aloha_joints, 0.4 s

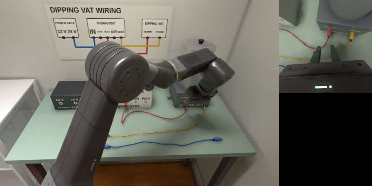R joints 23 41 54 24 75 -71, 659 -225 107, 31 29 -90, 69 -73 0, 28. Torso joints 283. Camera 43 -270 593, 71 35 -61, 45 -89 2
[0.403, 0.724, 0.936, 0.417, 1.315, -1.236, 0.25, 0.283]

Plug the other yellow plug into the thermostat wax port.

[0.378, 0.623, 1.085, 0.438, 1.354, -1.425, 0.25, 0.283]
